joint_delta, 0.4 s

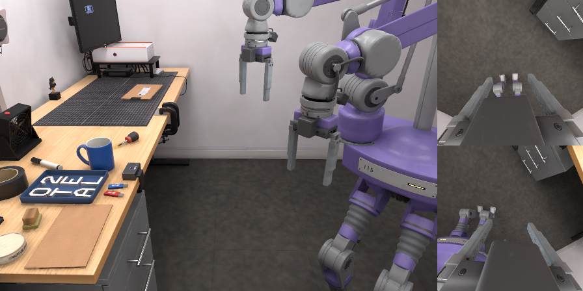R joints 30 -11 93 5 82 -30, 287 -351 510, 0 0 -100, 0 -100 0, 80. L joints -27 19 101 -4 82 27, 437 -58 429, 0 0 -100, 0 -100 0, 80. Torso joints 260. Camera 1007 260 801, -61 -65 -44, -73 69 -1

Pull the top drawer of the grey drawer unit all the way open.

R498504485505490501500 L502501477495490499500 T458
